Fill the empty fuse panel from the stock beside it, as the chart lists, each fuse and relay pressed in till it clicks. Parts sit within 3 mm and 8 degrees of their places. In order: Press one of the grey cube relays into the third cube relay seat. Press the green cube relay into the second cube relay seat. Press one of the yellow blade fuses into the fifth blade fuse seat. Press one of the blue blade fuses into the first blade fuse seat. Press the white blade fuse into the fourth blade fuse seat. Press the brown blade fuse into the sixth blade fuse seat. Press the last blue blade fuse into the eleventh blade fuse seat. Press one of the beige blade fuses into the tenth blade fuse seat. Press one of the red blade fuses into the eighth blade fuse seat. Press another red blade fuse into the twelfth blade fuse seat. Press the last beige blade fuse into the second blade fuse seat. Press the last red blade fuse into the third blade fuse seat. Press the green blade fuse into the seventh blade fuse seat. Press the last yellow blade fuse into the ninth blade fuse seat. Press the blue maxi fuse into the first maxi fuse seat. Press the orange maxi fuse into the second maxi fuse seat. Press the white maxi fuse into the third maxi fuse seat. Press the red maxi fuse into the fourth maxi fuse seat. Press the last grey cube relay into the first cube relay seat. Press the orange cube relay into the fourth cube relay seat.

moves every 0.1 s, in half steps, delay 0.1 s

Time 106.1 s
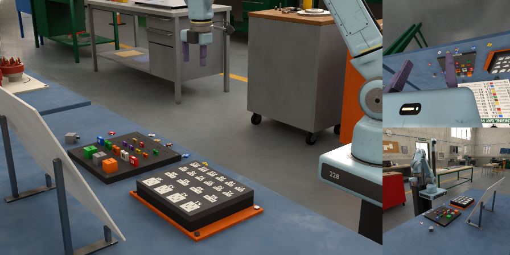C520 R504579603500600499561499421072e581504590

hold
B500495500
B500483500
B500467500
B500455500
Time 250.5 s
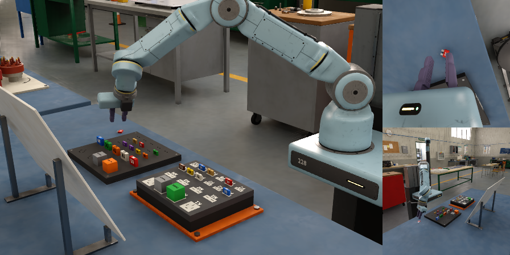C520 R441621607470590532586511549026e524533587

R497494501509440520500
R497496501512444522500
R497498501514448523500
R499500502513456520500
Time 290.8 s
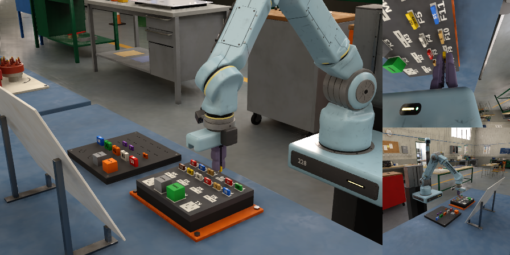C520 R513615498501600500579500561004e551514550

hold
hold
hold
R500504500
R500506500
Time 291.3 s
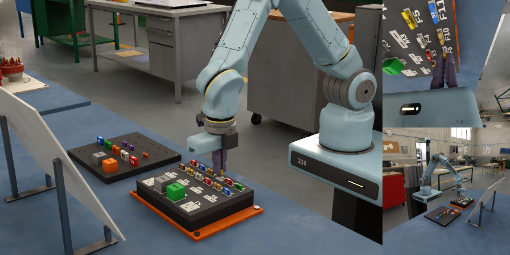C520 R513616498500600500579500561004e550514550

R500508500
R500508500
R500512500
R500514500
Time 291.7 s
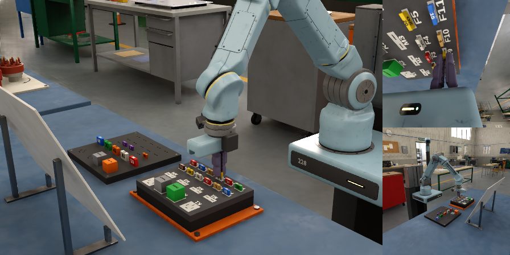C520 R513617498501600500579500561004e550515549

R500518500
R500522500
R500520500
hold
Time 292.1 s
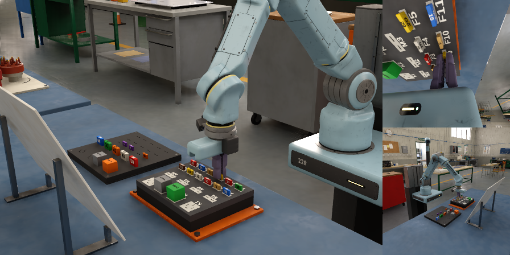C520 R513619498500600500579500561004e549515548

R500506500
R500500500
R500498500
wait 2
R500498500500500500512
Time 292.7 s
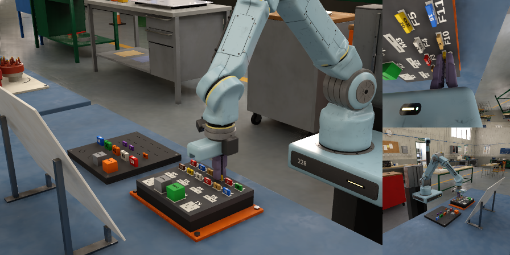C520 R513619498501600500579500561004e549515549

hold
hold
hold
R499494502
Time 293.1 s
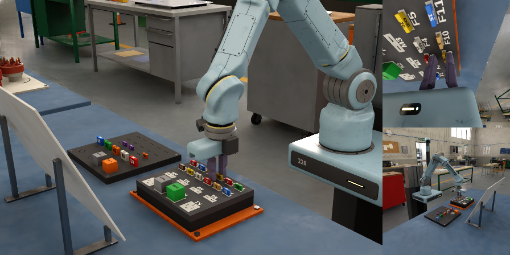C520 R513619498501600500579500561018e549515549

R499484502
R492474509
R475472524
R451476547
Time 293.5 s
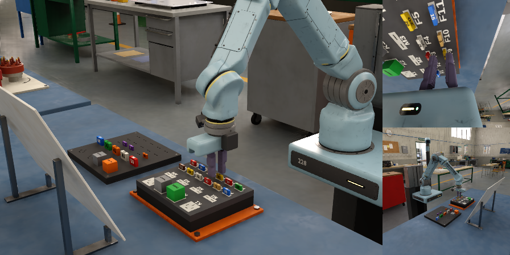C520 R511614501500600500579500561018e550513551

R428484568
R413488580
R411492583
R414496583
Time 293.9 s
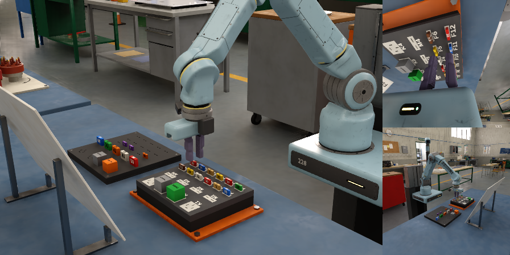C520 R493611516501600500579500561018e544515561

R413500584
R413502584
R413502580
R412504582
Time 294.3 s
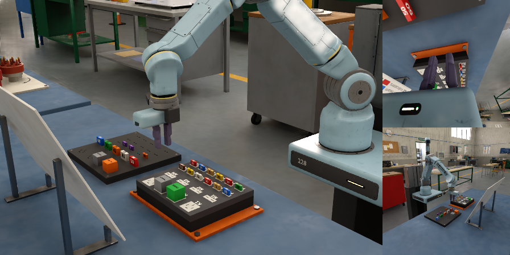C520 R476611532501600500579500561018e535521570

R411506583
R414506583
R415508581
R413512580
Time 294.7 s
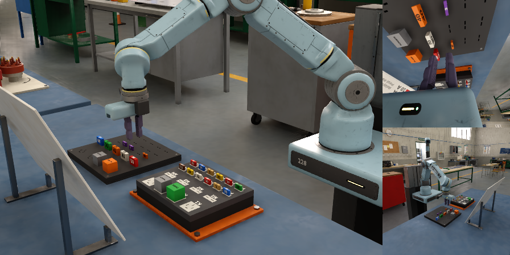C520 R456612550501600499579500561018e525532577

R413516580
R422518574
R437518562
R452518545
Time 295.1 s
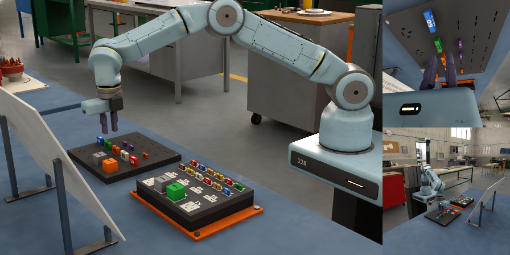C520 R438615566501600499579500561018e515548582

R470520528
R484522514
R495524504
R499526502
